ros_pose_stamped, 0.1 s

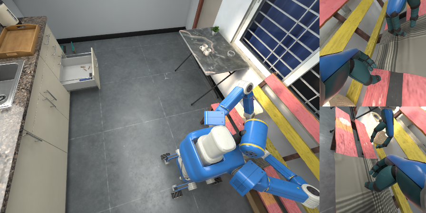R 454 -38 401, 0 0 -100, 73 69 0, 26, tips 15 26 124, 21 67 125, 4 68 125. L 537 128 413, 0 0 -100, -71 71 0, 26, tips 15 -26 125, 21 -67 125, 4 -68 125. Base. Camera -544 -148 1683, 20 50 -84, 96 -28 6
right_pose: {position: {x: 0.4538, y: -0.0380, z: 0.4012}, orientation: {x: 0.396, y: 0.918, z: 0.002, w: 0.001}}
right_gripper: {position: 0.0263}
right_thumb: {thumb_x: 0.0152, thumb_y: 0.0262, thumb_z: 0.1245}
right_index: {index_x: 0.0210, index_y: 0.0672, index_z: 0.1251}
right_middle: {middle_x: 0.0041, middle_y: 0.0677, middle_z: 0.1249}
left_pose: {position: {x: 0.5373, y: 0.1279, z: 0.4132}, orientation: {x: 0.382, y: -0.924, z: 0.001, w: 0.002}}
left_gripper: {position: 0.0264}
left_thumb: {thumb_x: 0.0152, thumb_y: -0.0260, thumb_z: 0.1245}
left_index: {index_x: 0.0213, index_y: -0.0673, index_z: 0.1254}
left_middle: {middle_x: 0.0039, middle_y: -0.0676, middle_z: 0.1253}
base: {forward: 0.0000, left: 0.0000, turn_left: 0.000}

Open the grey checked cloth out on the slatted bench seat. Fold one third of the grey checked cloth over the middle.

right_pose: {position: {x: 0.4404, y: -0.0070, z: 0.3909}, orientation: {x: 0.330, y: 0.944, z: 0.002, w: 0.000}}
right_thumb: {thumb_x: 0.0152, thumb_y: 0.0263, thumb_z: 0.1245}
right_index: {index_x: 0.0209, index_y: 0.0673, index_z: 0.1251}
right_middle: {middle_x: 0.0041, middle_y: 0.0680, middle_z: 0.1250}
left_pose: {position: {x: 0.5582, y: 0.1158, z: 0.4017}, orientation: {x: 0.304, y: -0.953, z: 0.000, w: 0.003}}
left_gripper: {position: 0.0266}
left_thumb: {thumb_x: 0.0152, thumb_y: -0.0261, thumb_z: 0.1245}
